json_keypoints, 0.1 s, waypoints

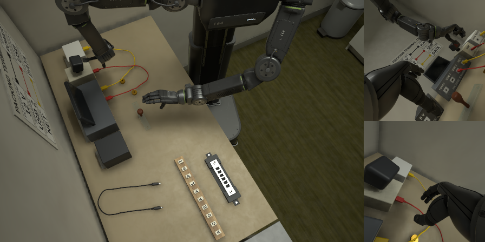R -36 -537 142, 1 -13 -99, -100 -4 0, 37, tips 13 14 105, 20 64 105, 5 64 105, -9 34 55, -18 33 50. L 219 -334 144, 5 -74 -67, 20 66 -72, 81, tips 13 10 103, 18 -89 104, 3 -90 105, -11 -90 102, -24 -88 86. Base. Camera 806 -312 1198, -41 7 -91, 16 99 1
{"right": {"points": [-37.1, -521.4, 260.8, -7.2, -536.0, 142.0, -64.4, -538.5, 141.7], "thumb": [12.6, 14.4, 104.7], "index": [19.7, 64.2, 105.1], "middle": [5.2, 64.3, 105.4], "ring": [-8.8, 33.8, 55.3], "little": [-18.0, 33.0, 50.1]}, "left": {"points": [212.8, -245.0, 224.4, 228.9, -300.4, 107.8, 208.7, -367.3, 180.2], "thumb": [12.6, 10.4, 103.3], "index": [17.7, -89.0, 104.2], "middle": [3.3, -89.5, 105.2], "ring": [-10.5, -90.1, 102.1], "little": [-23.7, -87.9, 85.7]}, "base": [0.0, 0.0, 0.000]}

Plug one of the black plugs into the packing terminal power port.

{"right": {"points": [29.8, -498.1, 306.3, 53.9, -519.2, 187.1, -1.5, -502.8, 187.0], "thumb": [13.1, 14.8, 104.3], "index": [19.7, 64.3, 105.1], "middle": [5.2, 64.1, 104.8], "little": [-17.8, 33.2, 49.4]}, "left": {"points": [212.0, -245.3, 224.7, 228.1, -300.6, 108.0, 207.9, -367.6, 180.3], "thumb": [12.6, 10.3, 103.3], "index": [17.8, -89.0, 104.3], "middle": [3.3, -89.5, 105.3]}, "base": [-0.2, -0.1, 0.000]}
